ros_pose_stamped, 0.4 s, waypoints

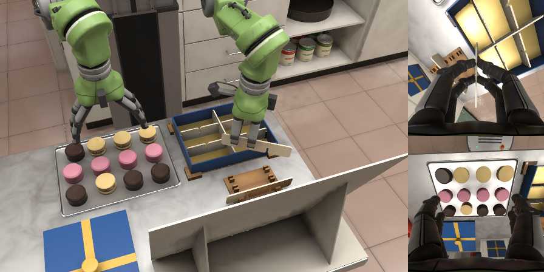R 400 -131 1011, 0 0 -100, -4 100 0, 126, tips 18 -74 147, 18 74 147, -18 74 147, -18 -74 147. L 488 155 980, 1 -4 -100, -86 51 -3, 0, tips 19 6 146, 18 -6 146, -18 -5 146, -18 7 145. Base. Camera 1014 -100 1630, -64 19 -75, 28 96 1
right_pose: {position: {x: 0.4000, y: -0.1306, z: 1.0111}, orientation: {x: -0.022, y: 1.000, z: 0.000, w: 0.000}}
right_gripper: {position: 0.1261}
right_thumb: {thumb_x: 0.0184, thumb_y: -0.0738, thumb_z: 0.1467}
right_index: {index_x: 0.0184, index_y: 0.0736, index_z: 0.1467}
right_middle: {middle_x: -0.0184, middle_y: 0.0736, middle_z: 0.1467}
right_ring: {ring_x: -0.0184, ring_y: -0.0736, ring_z: 0.1467}
left_pose: {position: {x: 0.4883, y: 0.1546, z: 0.9801}, orientation: {x: 0.492, y: -0.870, z: 0.023, w: 0.005}}
left_gripper: {position: 0.0000}
left_thumb: {thumb_x: 0.0186, thumb_y: 0.0065, thumb_z: 0.1458}
left_index: {index_x: 0.0184, index_y: -0.0061, index_z: 0.1457}
left_middle: {middle_x: -0.0184, middle_y: -0.0054, middle_z: 0.1455}
left_ring: {ring_x: -0.0184, ring_y: 0.0072, ring_z: 0.1455}
base: {forward: 0.0000, left: 0.0000, turn_left: 0.000}

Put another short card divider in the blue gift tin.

right_pose: {position: {x: 0.4002, y: -0.1309, z: 1.0109}, orientation: {x: -0.021, y: 1.000, z: -0.001, w: 0.001}}
left_pose: {position: {x: 0.4245, y: 0.1735, z: 0.9780}, orientation: {x: 0.245, y: -0.969, z: 0.036, w: 0.016}}
left_thumb: {thumb_x: 0.0185, thumb_y: -0.0163, thumb_z: 0.1324}
left_index: {index_x: 0.0184, index_y: 0.0253, index_z: 0.1246}
left_middle: {middle_x: -0.0184, middle_y: 0.0255, middle_z: 0.1247}
left_ring: {ring_x: -0.0184, ring_y: -0.0241, ring_z: 0.1248}
base: {forward: -0.0001, left: 0.0000, turn_left: 0.000}
